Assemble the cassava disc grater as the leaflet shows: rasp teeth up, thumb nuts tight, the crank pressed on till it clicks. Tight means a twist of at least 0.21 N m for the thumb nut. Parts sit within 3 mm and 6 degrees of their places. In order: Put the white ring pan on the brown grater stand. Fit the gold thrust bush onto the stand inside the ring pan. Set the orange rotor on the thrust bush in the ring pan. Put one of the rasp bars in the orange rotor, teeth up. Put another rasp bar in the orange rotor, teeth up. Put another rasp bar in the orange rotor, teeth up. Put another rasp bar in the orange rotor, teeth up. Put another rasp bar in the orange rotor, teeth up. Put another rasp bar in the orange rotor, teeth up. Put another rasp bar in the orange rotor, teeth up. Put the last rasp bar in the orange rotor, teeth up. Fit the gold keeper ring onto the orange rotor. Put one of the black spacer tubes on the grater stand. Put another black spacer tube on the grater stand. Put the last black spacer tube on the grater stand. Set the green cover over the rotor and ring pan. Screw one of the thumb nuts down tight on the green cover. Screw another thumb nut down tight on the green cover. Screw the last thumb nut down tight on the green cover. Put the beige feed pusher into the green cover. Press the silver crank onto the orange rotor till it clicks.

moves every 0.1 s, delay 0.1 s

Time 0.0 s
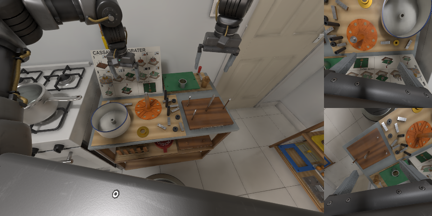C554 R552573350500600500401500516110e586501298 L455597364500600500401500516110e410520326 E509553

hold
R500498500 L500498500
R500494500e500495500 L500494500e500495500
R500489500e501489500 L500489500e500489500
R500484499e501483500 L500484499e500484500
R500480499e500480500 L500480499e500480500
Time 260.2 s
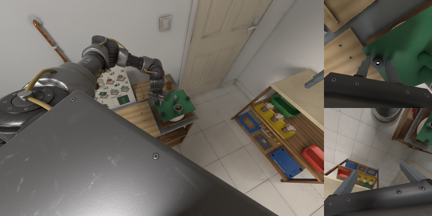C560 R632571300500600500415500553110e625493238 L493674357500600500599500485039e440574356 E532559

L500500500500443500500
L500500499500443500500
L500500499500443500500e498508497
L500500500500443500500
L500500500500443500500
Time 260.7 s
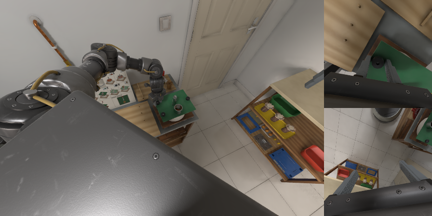C560 R632571300500600500415500553110e625493238 L493674357500600500560500580039e438579354 E532559

L500500500500443500500
L500500500500442500500e501500500
L499500500500442500500
L500499500500442500500e500500500
L500500499499442500500e502498501
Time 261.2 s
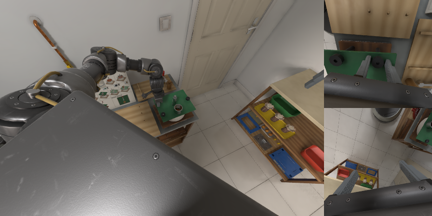C560 R632571300500600500415500553110e625493238 L493674357500600500456500590039e437582353 E532559

L501500500500443500500
L500500500500453500479
L499500499500477500500
L499500500500493500500
L500500500
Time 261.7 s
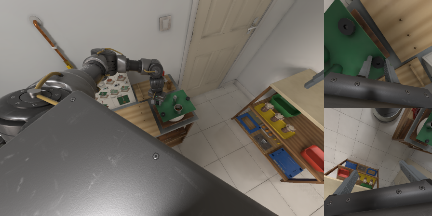C560 R632571300500600500415500553110e625493238 L493674357500600500411500546029e437583352 E532559

hold
hold
L500500500500511500500
L500500500500532500500e502493503
L500500500500547500500
L500500500500552500500
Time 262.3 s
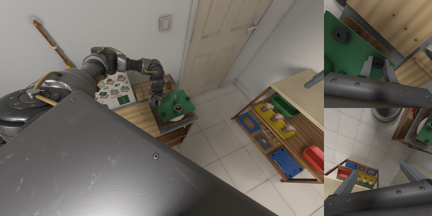C560 R632571300500600500415500553110e625493238 L493674357500600500437500578029e438581353 E532559

L500500500500553500500
L500500500500553500500e504491504
L500500500500554500500
L500500500500554500500
L500500500500554500500
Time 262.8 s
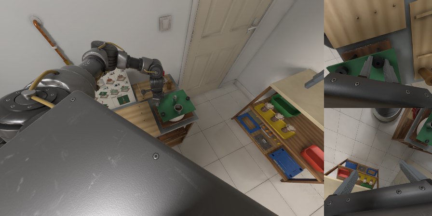C560 R632571300500600500415500553110e625493238 L493674357500600500533500595029e439576355 E532559

L500500500500553500500e506489504
L500500500500554500500
L500500500500553500500
L500500500500553500500
L500500500500553500500
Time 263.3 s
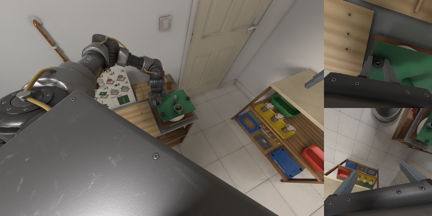C560 R632571300500600500415500553110e625493238 L493674357500600500597500523029e442571357 E532559

L500500500500553500500e508490503
L501500500500553500500
L501500500500554500500
L501501500500554500500
L501501500500554500500e508490502
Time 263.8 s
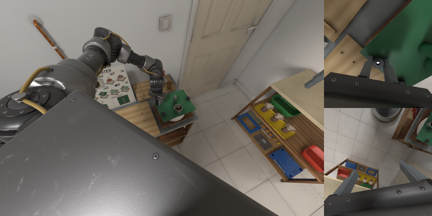C560 R632571300500600500415500553110e625493238 L493674357500600500571500430029e445566358 E532559

L501501500500554500500
L501501500500554500500
L501501500500553500500e503497501
L501501500500550500500
L501501500500545500500e498504499
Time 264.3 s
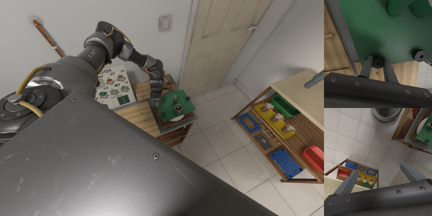C560 R632571300500600500415500553110e625493238 L493674357500600500480500402029e448562359 E532559

L501501500500538500500
L501501500500530499500
L501501500500520499500
L500501500500510500500
hold
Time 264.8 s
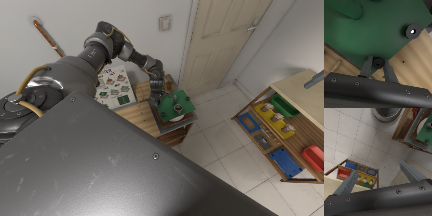C560 R632572300500600500415500553110e625494238 L493674357500600500438500421029e448563359 E532559

hold
L500501501500512500500e496506499
L500501501500523500500
L500501501500522500500
L500500501500517500500
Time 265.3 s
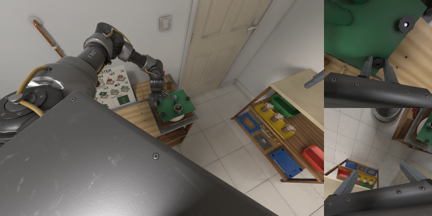C560 R632571300500600500415500553110e625493238 L493674357500600500421500439028e448563359 E532559

L500500501500510500500
hold
hold
L501500501500501500514
L501500501500500500513
hold
